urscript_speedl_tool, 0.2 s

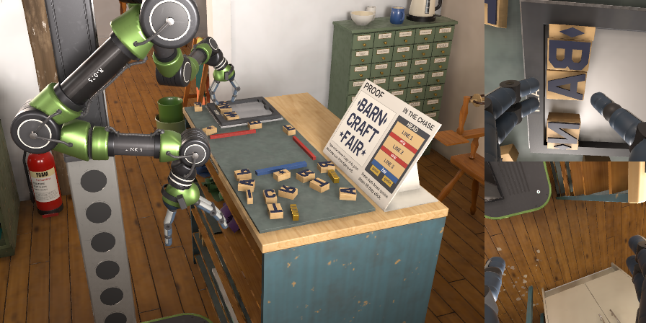R -123 780 1108, 27 96 5, 95 -27 18, 126, tips 0 -75 146, 12 74 147, -12 74 147. L -79 800 2076, -1 100 2, 96 0 29, 54, tips 0 36 145, 12 -35 146, -12 -35 146. Base. Camera 876, 0 47 89, 100 1 0

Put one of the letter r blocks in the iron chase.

speedl(in_tool([0.000, 0.000, 0.000, 0.00, 0.00, 0.00]), a=5) # right
rq_move(0) # right
set_thumb([0.000, 0.000, 0.000]) # right
set_index([0.000, 0.000, 0.000]) # right
set_middle([0.000, 0.000, 0.000]) # right
speedl(in_tool([0.003, -0.001, -0.057, -0.17, 0.30, 0.70]), a=5) # left
rq_move(144) # left
set_thumb([0.000, 0.000, 0.000]) # left
set_index([0.000, 0.000, 0.000]) # left
set_middle([0.000, 0.000, 0.000]) # left
set_base([0.000, 0.000, 0.00])
